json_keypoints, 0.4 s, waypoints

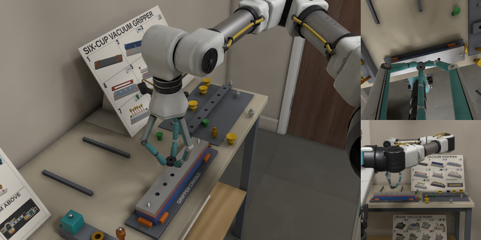R 471 -145 92, 0 0 -100, -70 -72 0, 21, tips 0 -18 198, 15 9 199, -14 8 199. Base. Camera 149 383 659, 39 -71 -59, -88 -47 -2
{"arm": {"points": [470.3, -145.1, 212.3, 485.0, -130.7, 92.3, 456.1, -160.2, 92.3], "thumb": [0.0, -17.6, 198.5], "index": [15.0, 8.7, 198.9], "middle": [-14.0, 8.2, 199.0]}, "base": [0.0, 0.0, 0.000]}

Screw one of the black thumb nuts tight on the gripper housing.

{"arm": {"points": [466.9, -46.5, 209.8, 470.3, -33.8, 89.8, 462.6, -59.0, 89.8], "thumb": [0.0, -8.8, 196.0], "index": [3.0, 1.7, 194.7], "middle": [-1.9, 0.5, 194.1]}, "base": [0.0, 0.2, 0.000]}
